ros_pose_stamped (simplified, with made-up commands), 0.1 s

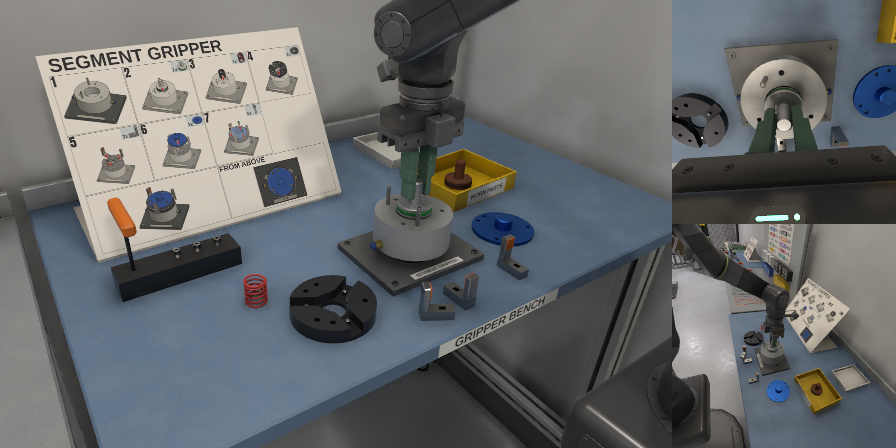R 472 107 113, 0 0 -100, 0 -100 0, 17. Base. Camera -38 579 459, 72 -48 -51, -55 -84 1
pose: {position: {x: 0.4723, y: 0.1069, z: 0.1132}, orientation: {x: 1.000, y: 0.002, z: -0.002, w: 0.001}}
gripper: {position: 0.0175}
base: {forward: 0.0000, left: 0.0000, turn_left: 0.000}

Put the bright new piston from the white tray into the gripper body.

pose: {position: {x: 0.4722, y: 0.1072, z: 0.1086}, orientation: {x: 0.989, y: 0.145, z: -0.002, w: 0.001}}
gripper: {position: 0.0015}
base: {forward: -0.0001, left: 0.0000, turn_left: 0.000}
